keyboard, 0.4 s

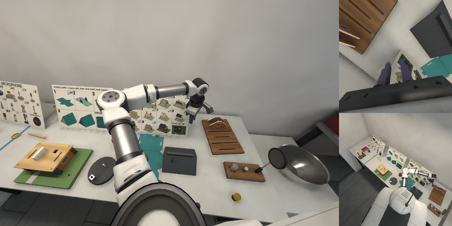R 135 499 451, 0 100 0, -56 0 -83, 25. Base. Camera 651, 0 70 71, 100 0 0

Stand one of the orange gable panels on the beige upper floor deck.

> d89 f6 w26 q16
